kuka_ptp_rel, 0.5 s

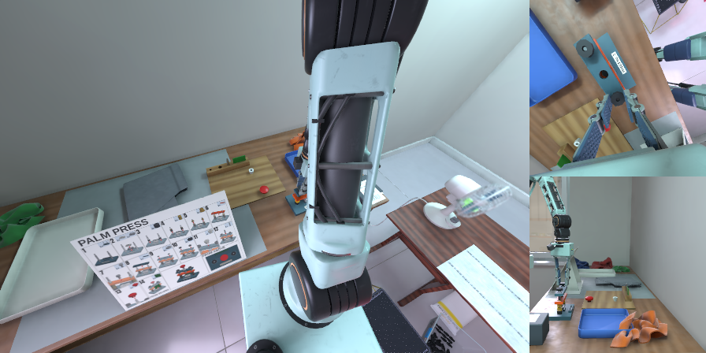R joints -3 22 -24 129 18 33 59, 377 -118 146, 0 1 -100, -100 8 0, 28. Torso joints 406. Base. Camera -6 119 736, 62 -13 -78, -21 -98 0

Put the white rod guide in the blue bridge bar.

PTP_REL {A1 0.06, A2 0.04, A3 0.00, A4 -0.03, A5 0.00, A6 0.01, A7 -0.08}
GRIP(40.9)
